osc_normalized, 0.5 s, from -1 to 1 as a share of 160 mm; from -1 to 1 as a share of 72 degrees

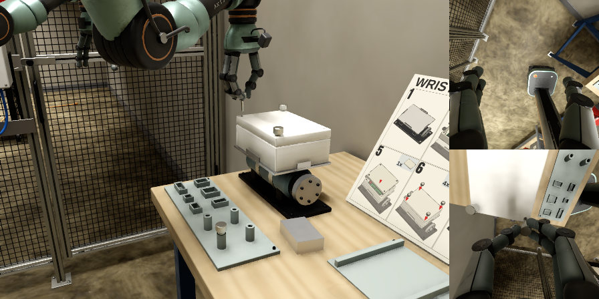R 534 -222 213, 1 0 -100, -96 28 -1, 9, tips 0 -13 145, 12 12 146, -12 14 147. L 547 298 242, 0 0 -100, 0 -100 0, 126, tips 0 75 145, 12 -74 147, -12 -74 147. Base. Camera -179 -666 384, 77 54 -34, 57 -82 -1

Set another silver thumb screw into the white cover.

[-0.002, -0.008, -0.006, 0.000, 0.000, 0.000, 1.00, 0.000, 0.000, 0.000, 0.000, 0.000, 0.000, 0.000, 0.000, 0.000, 0.000, 0.000, 0.000, 0.000, 0.000, 0.000, -1.00, 0.000, 0.000, 0.000, 0.000, 0.000, 0.000, 0.000, 0.000, 0.000, 0.000, 0.000, 0.000]
